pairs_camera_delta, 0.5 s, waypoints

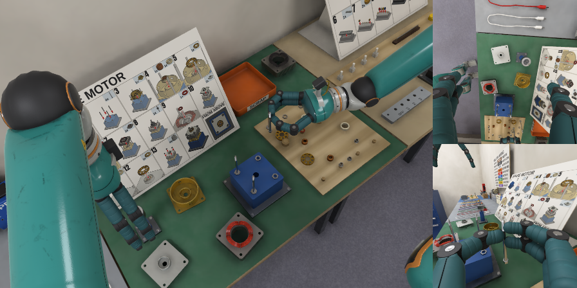R 125 -63 801, -97 26 1, -21 -80 56, 0, tips 0 -9 130, 12 6 131, -12 6 131. L -153 92 542, 11 56 82, -58 -63 51, 126, tips 0 75 145, 12 -74 147, -12 -74 147. Base. Camera 778, -11 -56 -82

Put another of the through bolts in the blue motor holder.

R: position x=-28 y=+57 z=-22 rotation rx=-2.2 ry=-9.1 rz=-14.9 thumb thumb_x=+0 thumb_y=+8 thumb_z=-6 index index_x=+0 index_y=-7 index_z=-4 middle middle_x=+0 middle_y=-7 middle_z=-4 | L: position x=+0 y=+0 z=+0 | base forward=+0 left=+0 turn_left=+0.0
